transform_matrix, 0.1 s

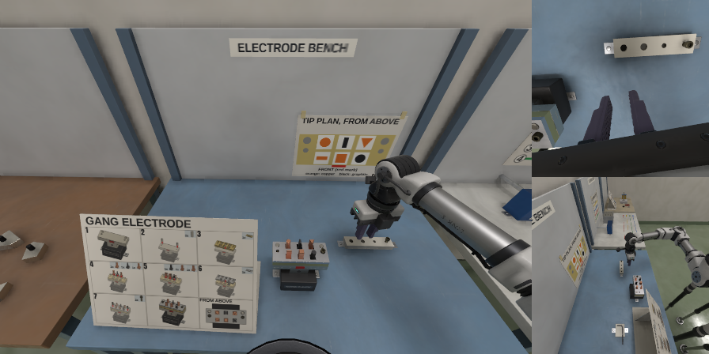R 664 -157 140, -1 0 -100, 41 -91 -1, 25. Base. Camera 253 23 628, 75 21 -63, 27 -96 0
matrix: 0.913 0.407 -0.011 0.664 0.407 -0.913 0.001 -0.157 -0.010 -0.005 -1.000 0.140; gripper: 0.025
base: 0.000 0.000 0.000

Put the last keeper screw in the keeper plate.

matrix: 0.838 0.545 0.001 0.689 0.545 -0.838 -0.007 -0.189 -0.003 0.007 -1.000 0.125
